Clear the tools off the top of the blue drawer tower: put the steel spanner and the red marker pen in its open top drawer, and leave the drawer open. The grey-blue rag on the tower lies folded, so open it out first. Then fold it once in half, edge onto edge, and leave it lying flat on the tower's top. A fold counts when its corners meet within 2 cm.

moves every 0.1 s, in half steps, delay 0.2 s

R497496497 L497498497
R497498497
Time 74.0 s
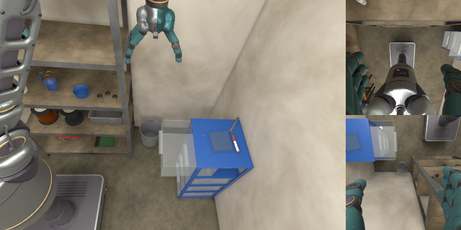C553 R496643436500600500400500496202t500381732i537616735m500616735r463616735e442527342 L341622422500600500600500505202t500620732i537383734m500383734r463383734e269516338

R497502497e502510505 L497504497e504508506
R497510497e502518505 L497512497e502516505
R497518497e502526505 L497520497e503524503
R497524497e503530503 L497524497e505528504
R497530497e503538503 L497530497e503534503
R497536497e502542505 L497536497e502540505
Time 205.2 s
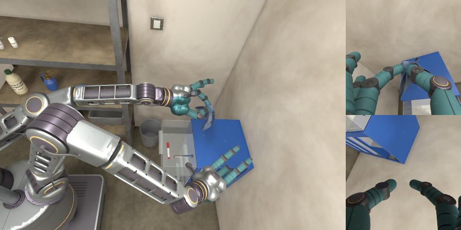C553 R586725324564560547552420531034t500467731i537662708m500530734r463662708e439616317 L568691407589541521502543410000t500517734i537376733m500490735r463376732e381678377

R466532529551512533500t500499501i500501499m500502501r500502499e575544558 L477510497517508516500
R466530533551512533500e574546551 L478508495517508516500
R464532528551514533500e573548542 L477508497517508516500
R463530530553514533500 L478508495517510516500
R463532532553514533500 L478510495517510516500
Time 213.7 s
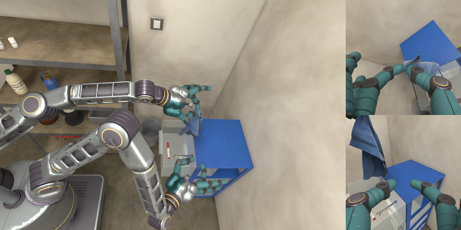C553 R564746347557521579581501441036t500466732i537664707m500530734r463664707e472640333 L557700407577558525483557419000t500517734i537376732m500489736r463376732e381674374

L503490497468474478500t500480491m500525488
L505488498466474477500t500478490m500528486
L505490498466474479500m500528487
L505492498467472480500
L505492498467472480500
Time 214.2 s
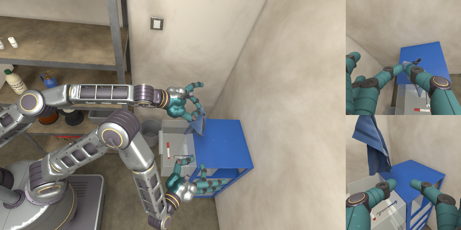C553 R564746347557521579581501441036t500466732i537664707m500530734r463664707e472640333 L560698408581551528515528405000t500517734i537376732m500490735r463375732e379673376

L506490496467474480500r500501500
L505488498467474480500
L505488498469472480500
L505488498469472480500
L505490498467472480500
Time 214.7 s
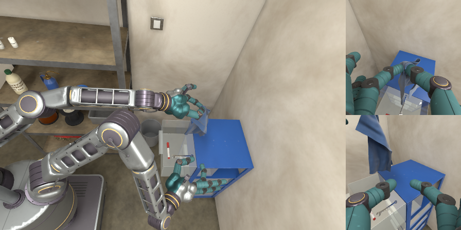C553 R564746347557521579581501441036t500466732i537664707m500530734r463664707e472640333 L562696409582547533541492409000t500517734i537376732m500489736r463376733e380671374

L505490498467472480500
L505490498471474481500
L502492496483484488500
hold
L496496500503498499500
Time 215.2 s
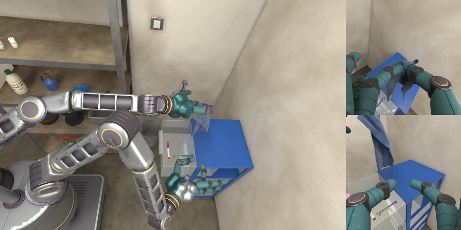C553 R564746347557521579581501441036t500466732i537664707m500530734r463664707e472640333 L565694409581544540558458430000t500517734i537376732m500489736r463376733e383671368

Lt500481492i500501501m500525489
Lt500486494i500502501m500518493r500501500
Lt500487495m500515494
Li500501500
Li500499500r500499500
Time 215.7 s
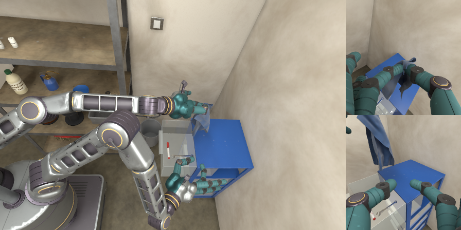C553 R564746347557521579581501441036t500466732i537664707m500530734r463664707e472640333 L565694409580543541558458430000t500517734i537377732m500489736r463377733e383671368

hold
hold
hold
hold
hold
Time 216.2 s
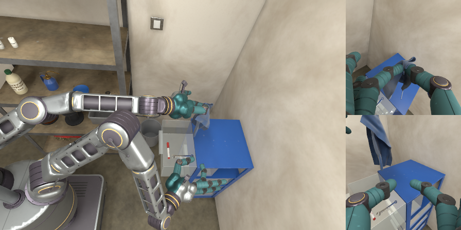C553 R564746347557521579581501441036t500466732i537664707m500530734r463664707e472640333 L564694409580543541558458430000t500517734i537376732m500489736r463376733e383671368

hold
hold
hold
hold
hold
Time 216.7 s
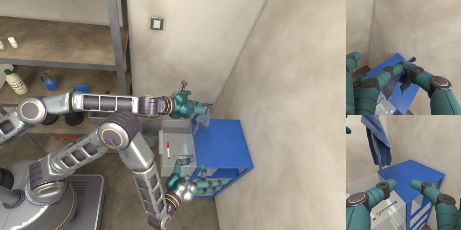C553 R564746347557521579581501441036t500466732i537664707m500530734r463664707e472640333 L564694409580543541558458430000t500517734i537376732m500489736r463376733e383671368

hold
hold
hold
hold
hold
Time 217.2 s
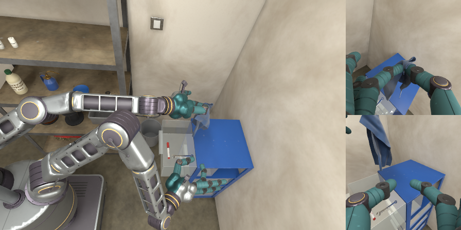C553 R564746347557521579581501441036t500466732i537664707m500530734r463664707e472640333 L564694409580543541558458430000t500517734i537376732m500489736r463376733e383671368

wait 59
R495492502501500498500
R476474525506500485500t500502500m500498500
R459452550514500473500t500505499i500495504m500492498r500495504
R450442561516500468500t500502499i500499500m500498499r500500501
R449440563516500468500t500506499i500495504m500492498r500495504
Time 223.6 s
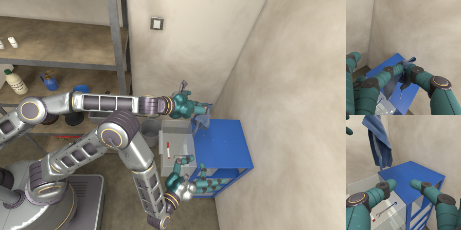C553 R562744349558517580581498442035t500467732i537664707m500530734r463664707e471639333 L565694409580543541558458430000t500517734i537376732m500489736r463376733e383671368

R450442561516498468500t500499500i500504497m500503501r500503498
R452442562519496467500
R461442562519496467500t500497501e522522509
R470446561518496468500e522520494 L497496497
R487452551513496479500e509508493
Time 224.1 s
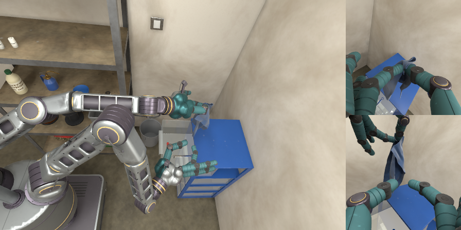C553 R550728366560489579577481439028t500470731i537664707m500526734r463664707e468637335 L564694409580543541558458430000t500517734i537376732m500489736r463376733e384671368

R502462542
R513466540
R520468539
R525470539
R525472534
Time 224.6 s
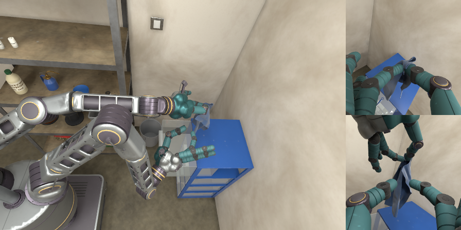C553 R548717380556473578574475438032t500468732i537665706m500528734r463664707e466635334 L564694409580543541558458430000t500517734i537376732m500489736r463376733e384671368

R515480521
hold
hold
hold
hold
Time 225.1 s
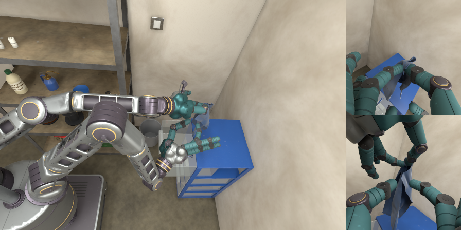C553 R553712388555473579575475439032t500468732i537665706m500528734r463664707e463632334 L565694409580543541558458430000t500517734i537376732m500489736r463376733e384671368

hold
hold
hold
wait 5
R505492509t500501500i500499500m500499500
R513490521t500504499i500497502m500495499r500498502
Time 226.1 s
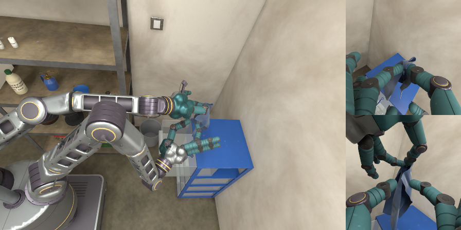C553 R553712388556474579575475438032t500468732i537665706m500528734r463664707e463632334 L565694409580543541558458430000t500517734i537376732m500489736r463376733e384671368

R517490527t500501500i500500499m500499500r500499500
R516490524i500502499m500501501r500500499
R516488520r500502498
R514488519
R506492511
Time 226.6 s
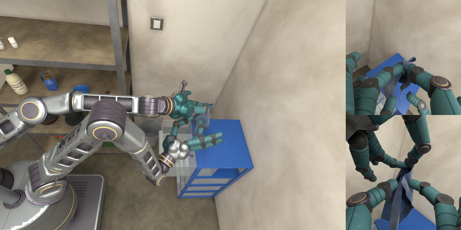C553 R557710394555473579575475439029t500470732i537665706m500527734r463663707e463632335 L565694409580543541558458430000t500517734i537376732m500489736r463376733e384671368

Rr500499501
hold
R497494497t500502500m500497500
Rt500505500m500494500
hold
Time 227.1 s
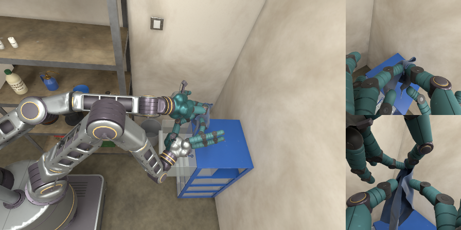C553 R559710396556473579575475439029t500470732i537665706m500527735r463664706e462632336 L564694409580543541558458430000t500517734i537376732m500489736r463376733e383671368

Rt500504500m500494500
Rt500504500m500494500
Rt500504500m500494500
Rt500504500m500494499
Rt500504500m500494499
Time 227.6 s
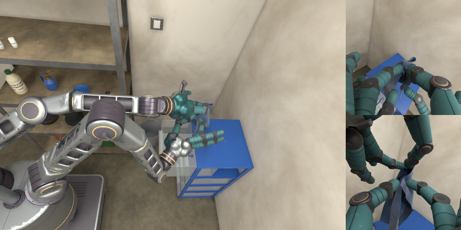C553 R559710396556474579575475439015t500476732i537665706m500519735r463664706e462632336 L564694409580543541558458430000t500517734i537376732m500489736r463376733e383671368

Rt500504500m500495500
Rt500504500m500496500
Rt500504500m500496500
Rt500504500m500495500
Rt500504500m500495500
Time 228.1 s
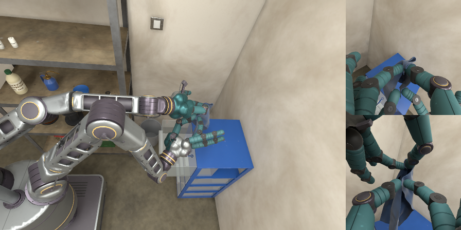C553 R559710396556474579575475439002t500481732i537665706m500511734r463664706e462632336 L564694409580543541558458430000t500517734i537376732m500489736r463376733e383671368

Rt500505500m500494500
Rt500502499m500497498
Rt500507497i500498502m500489495r500496503
Rt500513495i500493506m500481491r500490508
Rt500516494i500490509m500475489r500490508
Ri500489509m500476489r500490508
Ri500490508r500490507
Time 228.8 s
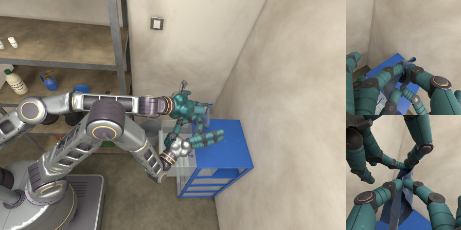C553 R559710396556474579575475439000t500483732i537660710m500510736r463658712e462632336 L564694409580543541558458430000t500517734i537376732m500489736r463376733e383671368

Ri500490508r500489507
Ri500489507r500489507
Ri500493505r500489507
Rr500489506
Ri500503498r500489506
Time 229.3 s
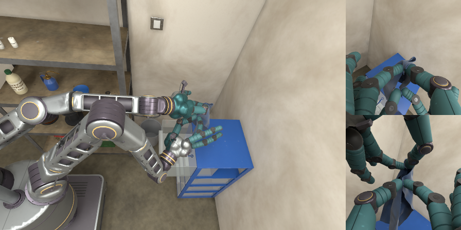C553 R559710396556474579575475439000t500484732i537641725m500510736r463642723e462632336 L564694409580543541558458430000t500517734i537376732m500489736r463376733e383671368

Rr500489506
Rr500491505
hold
hold
hold
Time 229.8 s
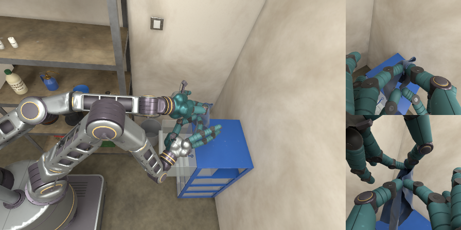C553 R559710396556474579575475439000t500484732i537639726m500510736r463625732e462632336 L564694409580543541558458430000t500517734i537376732m500489736r463376733e383671368

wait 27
Rt500514494i500505497m500477489
Rt500509496i500507495m500485493r500511494
Rt500500498i500517487m500499497r500525486
Rt500495499i500513490m500508499r500529483
Rt500494500i500514489m500509499r500525483
Ri500512490m500509500r500517486
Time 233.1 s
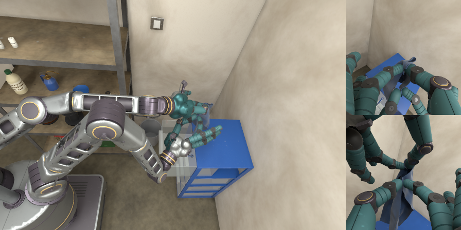C553 R559710396556474579575475438000t500483732i537650719m500511735r463642723e462632336 L564694409580543541558458430000t500517734i537376732m500489736r463376733e383671368

Rm500504500
Rt500499500
R498496499
R504496502
R507494505
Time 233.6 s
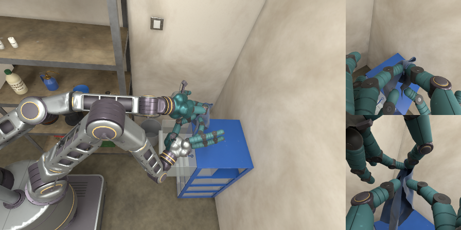C553 R559710396556474579575475438014t500478732i537664707m500520734r463664707e462632336 L564694409580543541558458430000t500517734i537376732m500489736r463376733e383671368

hold
hold
Rt500501500
Rt500505500m500496500
hold
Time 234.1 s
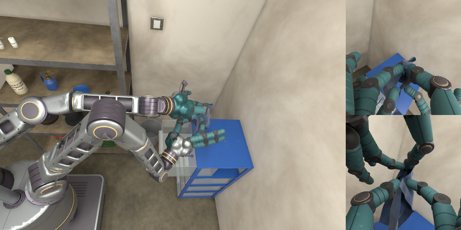C553 R560710397556474579575475439014t500478732i537664707m500520734r463664706e462632336 L565694409580543541558458430000t500517734i537376732m500489736r463376733e384671368

Rt500505500m500496500
Rt500505500m500496500
Rt500505500m500496500
Rt500505500m500496500
Rt500505500m500496500
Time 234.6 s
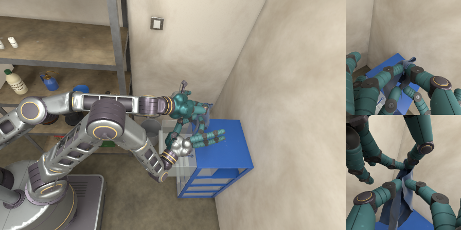C553 R560709397556474579575475439004t500483732i537664707m500515734r463664706e462632336 L565694409580543541558458430000t500517734i537376732m500489736r463376733e384671368

Rt500506500m500495500
Rt500506499m500494499
Rt500506498i500499501m500492497r500499501
Rt500511495i500493506m500483493r500493506
Rt500516492i500490508m500476489r500490508
Ri500490508r500490508
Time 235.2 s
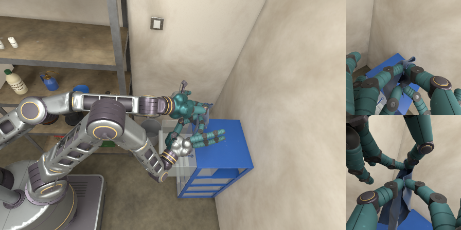C553 R560709397556474579575475438000t500487733i537664707m500514736r463664706e462632336 L565694409580543541558458430000t500517734i537376732m500489736r463376733e384671368

Rt500516492i500490508m500476489r500490508
Ri500490507r500490507
Ri500489507r500489507
Ri500489507r500489507
Ri500489507r500489506
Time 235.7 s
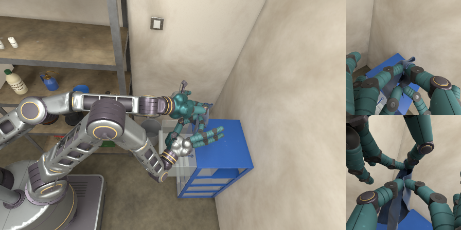C553 R560709397556474579575475439000t500487733i537649719m500514735r463649718e462632336 L565694409580543541558458430000t500517734i537376732m500489736r463376733e384671368

Ri500489506r500489506
Ri500490505r500489506
Ri500493503r500491505
Ri500493503r500492504
Ri500494503
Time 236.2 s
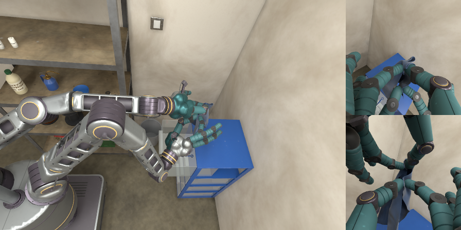C553 R560709397556474579575475439000t500487733i537632729m500514735r463633728e462632336 L565694409580543541558458430000t500517734i537376732m500489736r463376733e384671368

Ri500496502
hold
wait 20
Lt500491496i500495497m500511495r500495497
Lt500504497i500479489m500496497r500479488
L495494496t500517498i500472484m500481499r500468481
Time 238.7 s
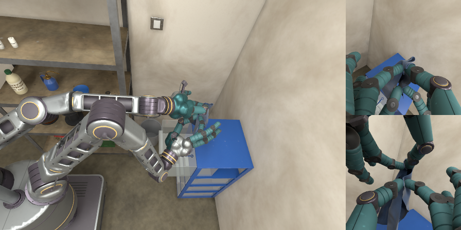C553 R560709397556474579575475438000t500487733i537625732m500514735r463625732e462632336 L565694409580543541558458430000t500517734i537375732m500489736r463376732e384671368

Lt500520499i500473482m500477500r500473483
Lt500518500i500480485m500480501r500482487
Lt500509500i500486489r500488491
hold
Lm500499500
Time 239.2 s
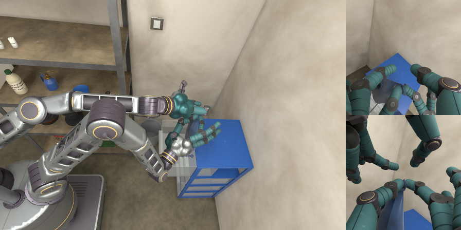C553 R560709397556474579575475439000t500487733i537625732m500514735r463625732e462632336 L564694409580543541558458430041t500536732i537341711m500467735r463342711e383671368

L494496498
hold
L494494498
hold
L495494496
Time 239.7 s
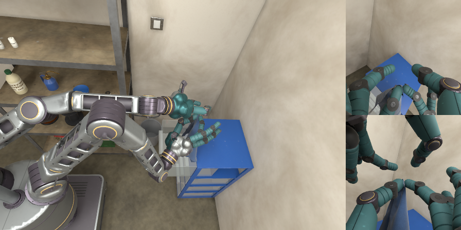C553 R560709397556474579575475439000t500487733i537625732m500514735r463625732e462632336 L564694409580543541558458430044t500537732i537335706m500465735r463336707e383671368

L493496497
R512494497493498497500 L482490501502502501500
R534492491484494491500 L464484508506506501500
R547490485477490488500 L453478515510508502500e455466533
R550492484475490487500 L447478517509510504500
